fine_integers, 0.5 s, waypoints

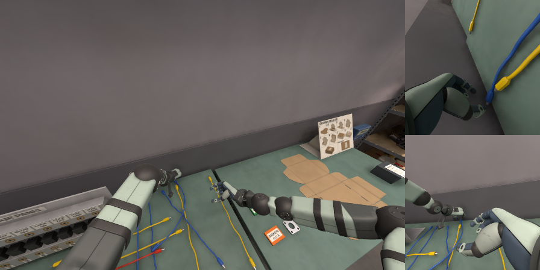R 480 0 1032, -15 83 -53, 98 18 0, 29, tips 12 11 105, 12 68 106, 5 37 62, -9 34 56. L 668 247 864, 34 40 -85, -76 65 0, 18, tips 13 -18 105, 13 -61 105, 5 -37 63, -9 -34 56. Base. Camera 144 9 1586, 81 9 -58, 11 -99 0
48001,-32,103156,-14389,-17240,-7980,2869,1238,1093,10452,1236,6777,10556,513,3667,6243,-863,3387,5591,66814,24685,86391,-10961,23793,3139,1799,1250,-1805,10452,1302,-6075,10534,502,-3654,6251,-879,-3381,5551,0,0,0

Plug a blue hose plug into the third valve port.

47978,-52,103176,-14391,-17239,-7979,2842,1249,1070,10451,1202,6789,10533,514,3666,6232,-863,3390,5620,66884,24664,83142,-11063,23690,3172,1802,1207,-1765,10438,1294,-6083,10531,496,-3597,6211,-881,-3380,5561,-18,6,1
